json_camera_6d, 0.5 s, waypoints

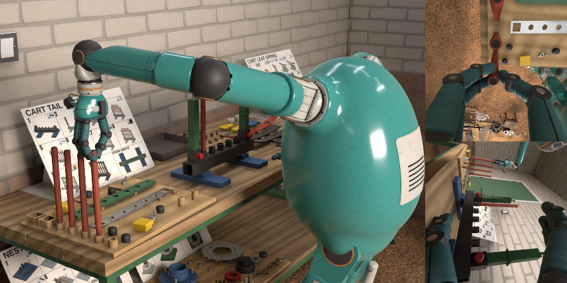R 235 -15 2076, -75 -3 -66, 28 -92 -28, 126, tips 0 -75 146, 12 74 147, -12 74 147. L -282 29 1467, 0 96 28, 58 -23 78, 3, tips 0 10 145, 12 -8 146, -12 -11 146. Base. Camera 1523, -1 -96 -28
{"right": {"position": [0.235, -0.015, 2.076], "rotation": [0.596, 0.393, -0.700, 0.276, -0.919, -0.281], "gripper": 0.126, "thumb": [0.000, -0.075, 0.146], "index": [0.012, 0.074, 0.147], "middle": [-0.012, 0.074, 0.147]}, "left": {"position": [-0.282, 0.029, 1.467], "rotation": [-0.815, -0.156, 0.557, 0.579, -0.227, 0.783], "gripper": 0.003, "thumb": [0.000, 0.010, 0.145], "index": [0.012, -0.008, 0.146], "middle": [-0.012, -0.011, 0.146]}, "base": [0.000, 0.000, 0.000]}

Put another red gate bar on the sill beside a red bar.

{"right": {"position": [0.235, -0.014, 2.076], "rotation": [0.597, 0.393, -0.700, 0.276, -0.919, -0.281], "gripper": 0.126, "thumb": [0.000, -0.075, 0.146], "index": [0.012, 0.074, 0.147], "middle": [-0.012, 0.074, 0.147]}, "left": {"position": [-0.267, -0.014, 1.477], "rotation": [-0.782, -0.170, 0.599, 0.623, -0.219, 0.751], "gripper": 0.000, "thumb": [0.000, -0.009, 0.135], "index": [0.012, 0.005, 0.139], "middle": [-0.012, 0.003, 0.140]}, "base": [0.000, 0.000, 0.000]}
